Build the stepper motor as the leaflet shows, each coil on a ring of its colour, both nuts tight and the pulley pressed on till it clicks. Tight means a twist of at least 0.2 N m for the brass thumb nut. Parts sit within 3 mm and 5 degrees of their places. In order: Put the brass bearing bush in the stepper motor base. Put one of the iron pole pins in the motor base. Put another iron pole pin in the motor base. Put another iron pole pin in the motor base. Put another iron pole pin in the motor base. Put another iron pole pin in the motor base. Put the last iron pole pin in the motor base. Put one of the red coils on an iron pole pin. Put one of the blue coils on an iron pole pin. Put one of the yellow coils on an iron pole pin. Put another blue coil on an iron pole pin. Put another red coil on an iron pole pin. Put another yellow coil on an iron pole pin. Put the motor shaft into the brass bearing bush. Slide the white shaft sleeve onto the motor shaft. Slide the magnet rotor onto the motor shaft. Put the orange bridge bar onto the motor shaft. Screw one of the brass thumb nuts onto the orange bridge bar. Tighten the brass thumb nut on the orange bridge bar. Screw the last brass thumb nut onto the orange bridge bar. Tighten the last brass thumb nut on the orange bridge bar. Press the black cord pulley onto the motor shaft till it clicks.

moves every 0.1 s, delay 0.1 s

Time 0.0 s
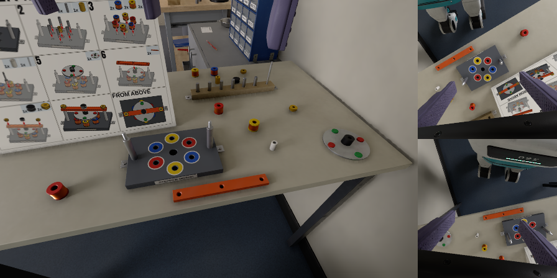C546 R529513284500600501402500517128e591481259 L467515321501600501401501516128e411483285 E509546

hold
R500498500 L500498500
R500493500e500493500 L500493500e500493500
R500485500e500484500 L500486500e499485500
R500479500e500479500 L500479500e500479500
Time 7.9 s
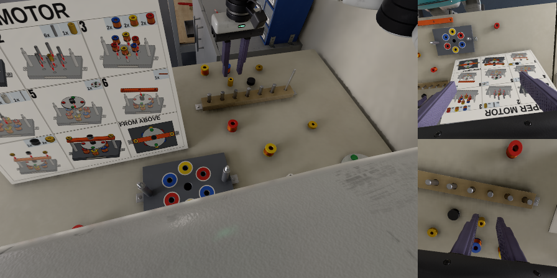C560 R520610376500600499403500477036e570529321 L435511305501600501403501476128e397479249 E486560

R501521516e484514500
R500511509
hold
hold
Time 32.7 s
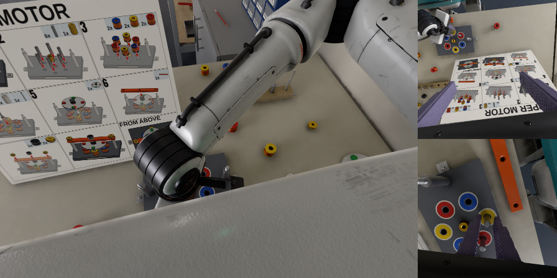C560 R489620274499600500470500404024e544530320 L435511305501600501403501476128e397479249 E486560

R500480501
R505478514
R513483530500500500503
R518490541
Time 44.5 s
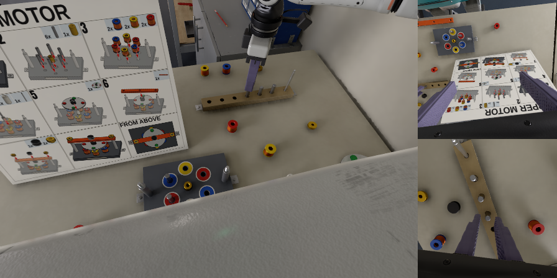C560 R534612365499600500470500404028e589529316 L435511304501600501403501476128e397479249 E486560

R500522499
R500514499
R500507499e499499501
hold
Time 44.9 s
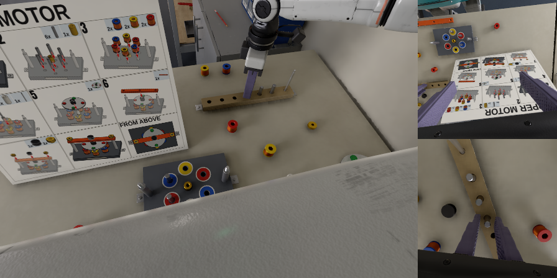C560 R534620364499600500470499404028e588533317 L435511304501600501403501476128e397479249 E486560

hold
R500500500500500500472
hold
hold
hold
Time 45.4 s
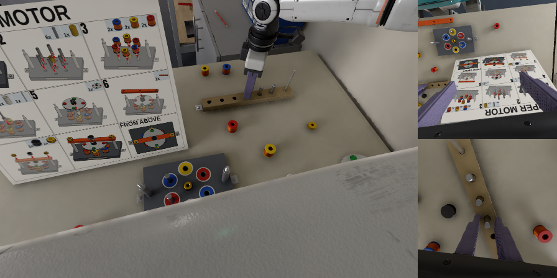C560 R534620364499600500470500404028e588532317 L435511304501600501403501476128e397480249 E486560

hold
hold
R500499500
R500491500
R499482499
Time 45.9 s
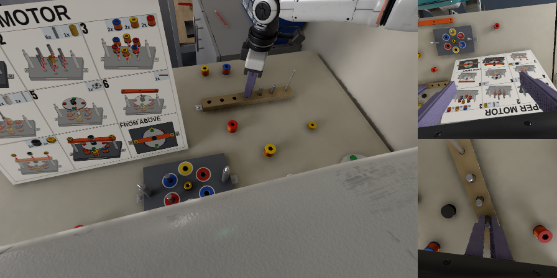C560 R534620364499600500470500404010e588532317 L435511304501600501403501476128e397480249 E486560

R495479493
R490482485
R481487473
R473491461
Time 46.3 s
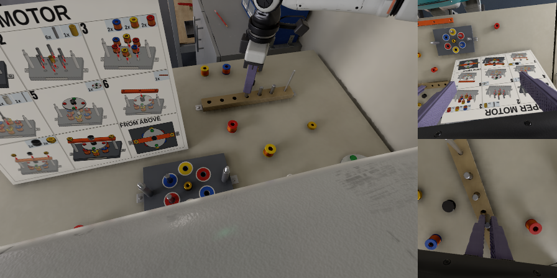C560 R532612361499600500470500404010e589529316 L435511304501600501403501476128e397480249 E486560

R470495455e494492502
R470497455
R472499455
R474500454
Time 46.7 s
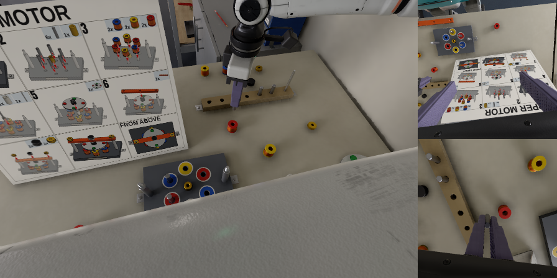C560 R519610343499600501470500405010e587526317 L435511304501600501403501476128e397479249 E486560

R476500452
R478499451e485494504
R482500450
R486500449
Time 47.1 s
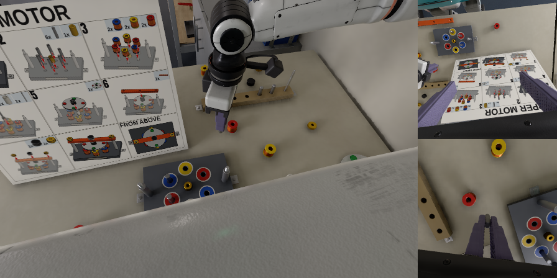C560 R508609322499600501470500404010e581524319 L435511304501600501403501476128e397479249 E486560

R489500448
R492500448
R492503448
R492507451e469502504
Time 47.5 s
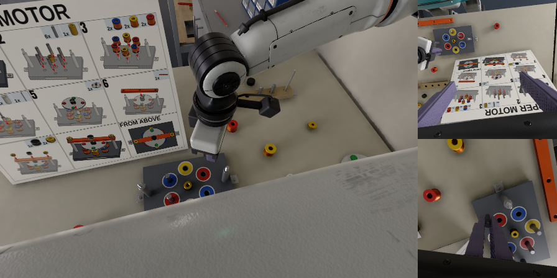C560 R503609299499600501470500404010e572523320 L435511304501600501403501476128e397479249 E486560

R493512464
R495514479
R498510491
hold
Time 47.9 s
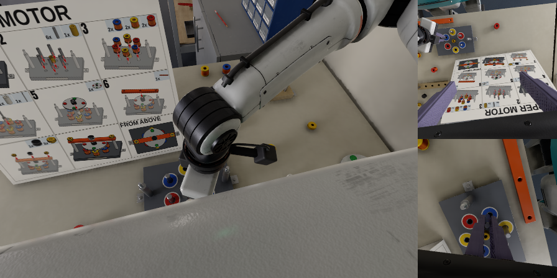C560 R500614283499600500470500404010e561526322 L435511304501600501403501476128e397480249 E486560

hold
hold
hold
R500501500
R500503500
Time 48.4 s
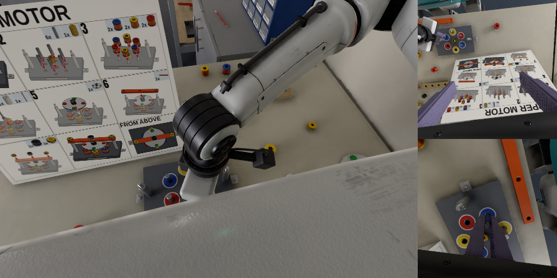C560 R500615282499600500470500404010e561527322 L435511304501600501403501476128e397480249 E486560

R500504499
R499505500
R499505500
R499505500
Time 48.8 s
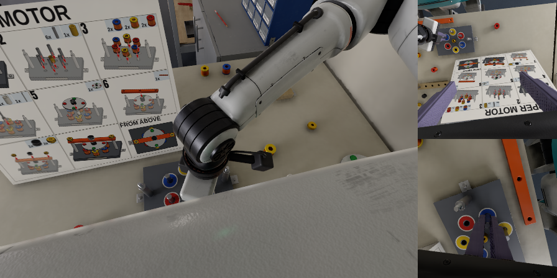C560 R500617282499600500470500405010e560528322 L435511304501600501403501476128e397480249 E486560

R500505500
R500505500
R500504500
R500504499
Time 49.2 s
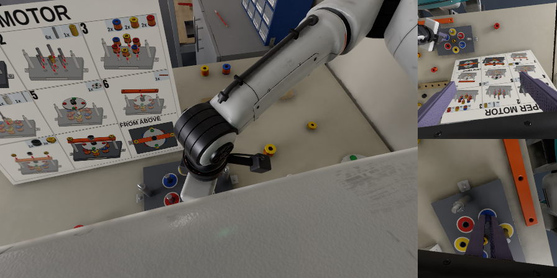C560 R500619282499600500470500404010e560530322 L435511304501600501403501476128e397480249 E486560

R500505500
R500505500
R500500500
R500499500
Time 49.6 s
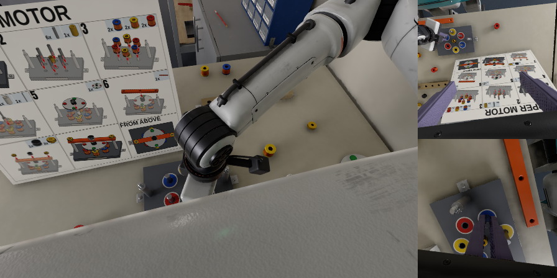C560 R500620282499600500470500405010e559531322 L435511304501600501403501476128e397480249 E486560

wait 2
R500499500
hold
R500499500500500500514
R501499500
hold
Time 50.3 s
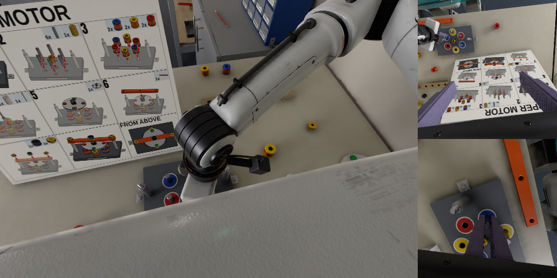C560 R500620282499600500470500404010e559530322 L435511304501600501403501476128e397480249 E486560

hold
hold
hold
R499499500
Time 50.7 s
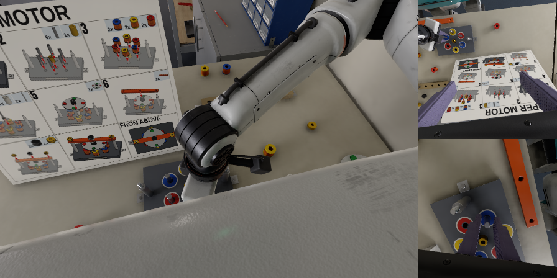C560 R500620282499600500470500404024e560530322 L435511304501600501403501476128e397479249 E486560

R499490500
R500479501
R502478516
R504484536500500500504
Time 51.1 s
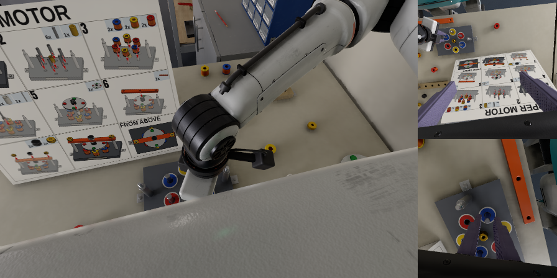C560 R500614283499600500471500404024e560527322 L435511304501600501403501476128e397480249 E486560

R505492549
R505497554
R506499554e520498497
R508500553
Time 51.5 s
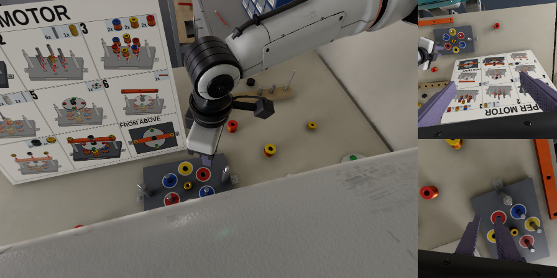C560 R502610305499600499470499404028e572525321 L435511304501600501403501476128e397479249 E486560

R512499552
R516499552
R520498551
R524499549
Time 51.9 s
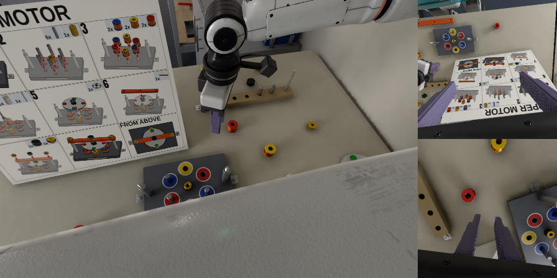C560 R508610328499600499470499404028e580526319 L435511304501600501403501476128e397480249 E486560

R529499546e516499495
R534500542e517498494
R538500539
R541501536
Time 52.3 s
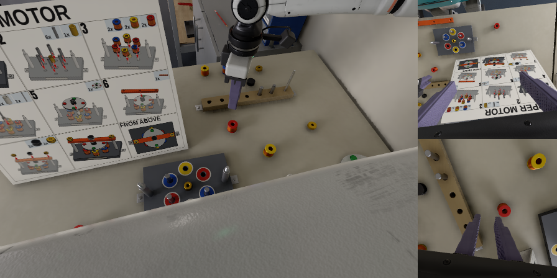C560 R522610347499600499471499404028e587526317 L435511304501600501403501476128e397479249 E486560

R541501535
R540501533
R533501526
R523502518e504499498
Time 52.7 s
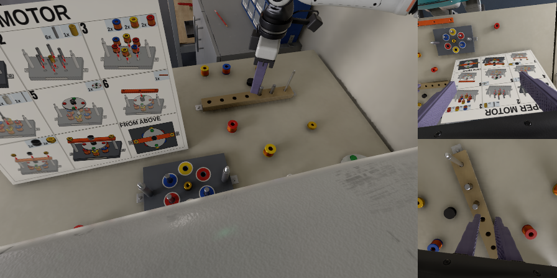C560 R540610362499600499470499404028e594528314 L435511304501600501403501476128e397479249 E486560

R512502510
R504501504
hold
hold
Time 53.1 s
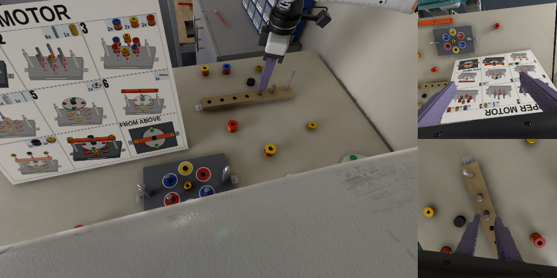C560 R544611366499600500470499404028e596528313 L435511304501600501403501476128e397479249 E486560

R500508501
R500515501
R501518501
R501516501
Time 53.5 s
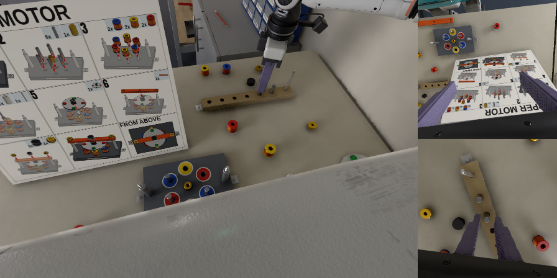C560 R544615366499600500470499404028e595530314 L435511304501600501403501476128e397479249 E486560

R500512500
R500507500
R500504500
hold
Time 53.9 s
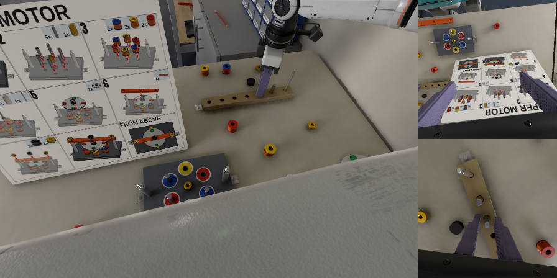C560 R545620366499600500470500404028e595532314 L435511304501600501403501476128e397479249 E486560

hold
R500499500500500500472
hold
R500500500
hold
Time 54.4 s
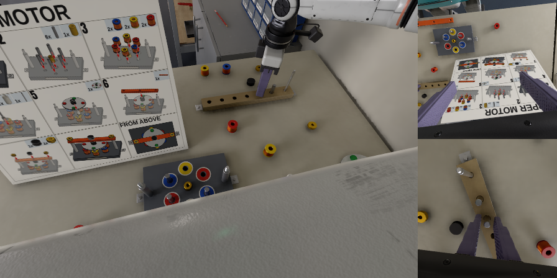C560 R545620366499600500470500404014e595533314 L435511304501600501403501476128e397479249 E486560

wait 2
R500499500
R500491500
R499482500
R493479496
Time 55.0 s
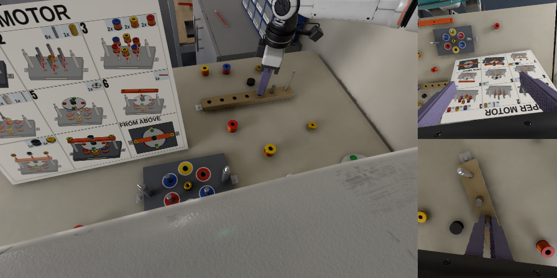C560 R545618366499600500470500404010e595532314 L435511304501600501403501476128e397479249 E486560

R485482490
R472491480e493491503
R461498472e487493506
R457501468e483495507
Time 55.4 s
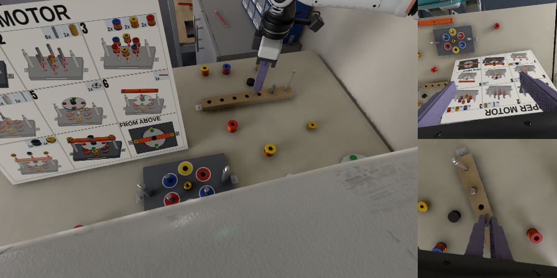C560 R538611362499600500470500405010e594528314 L435511304501600501403501476128e397479249 E486560

R457501468
R458500467
R460501465
R463501463
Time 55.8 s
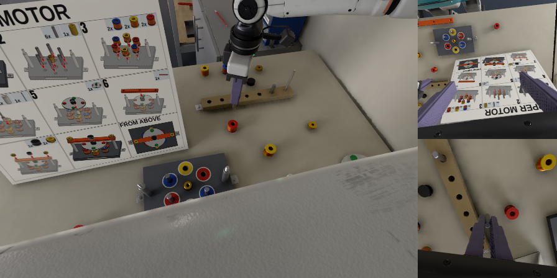C560 R519611347499600500470500404010e585527317 L435511304501600501403501476128e397479249 E486560

R466501461
R467501458e476497506
R468501456e473496505
R471500455e473497504
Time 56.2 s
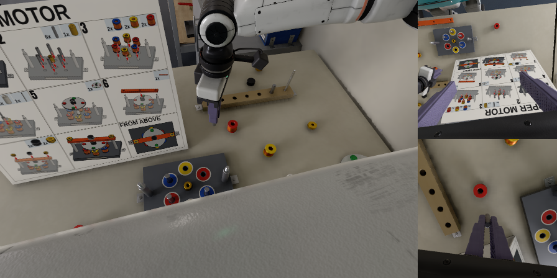C560 R503612330499600500470500405010e575527320 L435511304501600501403501476128e397479249 E486560

R474500454
R475501455
R475503457
R480504466
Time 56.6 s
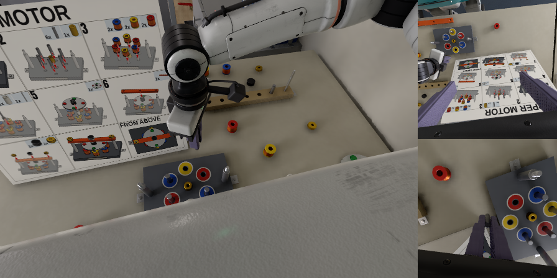C560 R491613310499600500470500405010e562526322 L435511304501600501403501476128e397480249 E486560

R488504476
R495502488
R499501497
R500500500
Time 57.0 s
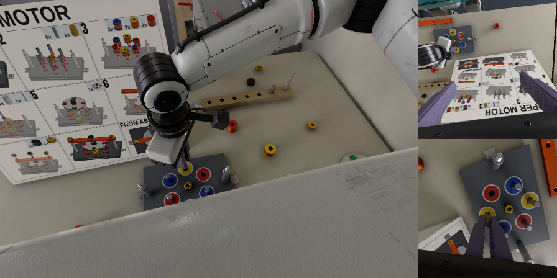C560 R485614299499600500470500404010e554528321 L435511304501600501403501476128e397480249 E486560

hold
hold
R500502501
R499504501
R499506500
